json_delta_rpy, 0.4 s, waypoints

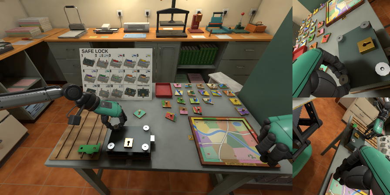R 295 -262 1003, 0 0 -100, -3 100 0, 0, tips 15 59 118, 22 44 123, 5 40 120, -10 43 57, -22 42 52. L 438 176 878, 0 0 -100, -32 95 0, 17, tips 16 -29 124, 24 -60 125, 6 -62 125, -10 -42 56, -22 -41 51. Base. Head 6 34. Camera 141 9 1307, 75 9 -65, 11 -99 -1

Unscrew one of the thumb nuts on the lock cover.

{"right": {"position": {"x": 0.5, "y": 0.2, "z": -0.6}, "thumb": {"thumb_x": 0.9, "thumb_y": -1.2, "thumb_z": 0.3}, "index": {"index_x": -0.8, "index_y": -1.2, "index_z": -0.4}, "middle": {"middle_x": 1.0, "middle_y": 3.0, "middle_z": 1.0}, "ring": {"ring_x": 0.0, "ring_y": -1.0, "ring_z": 1.0}, "little": {"little_x": 0.0, "little_y": -1.0, "little_z": 1.0}}, "left": {"position": {"x": 0.0, "y": 1.0, "z": -0.3}, "rotation": {"roll": 0.0, "pitch": 0.1, "yaw": 34.8}, "grip": 0.02, "thumb": {"thumb_x": 0.0, "thumb_y": -11.0, "thumb_z": -3.0}, "index": {"index_x": -1.4, "index_y": 6.3, "index_z": -1.9}, "middle": {"middle_x": -0.4, "middle_y": 6.6, "middle_z": -2.6}, "ring": {"ring_x": -0.4, "ring_y": -0.3, "ring_z": -0.3}, "little": {"little_x": 0.2, "little_y": -0.5, "little_z": -0.6}}, "base": {"forward": -0.1, "left": 0.0, "turn_left": 0.0}}
